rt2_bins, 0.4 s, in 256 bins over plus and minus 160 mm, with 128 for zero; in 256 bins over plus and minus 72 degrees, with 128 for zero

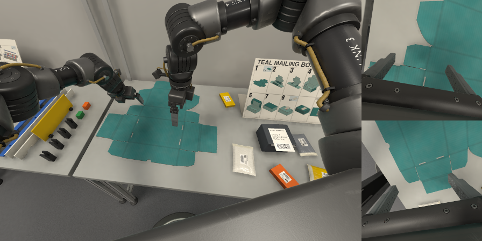R 491 -106 223, -2 3 -100, 88 -48 -3, 110. L 731 94 96, 36 -19 -91, -38 -92 4, 110. Head -14 52. Camera 124 -19 650, 60 -15 -79, -24 -97 0

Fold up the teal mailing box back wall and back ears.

0 179 89 75 128 129 50 0 128 128 128 128 128 128 0 128 128
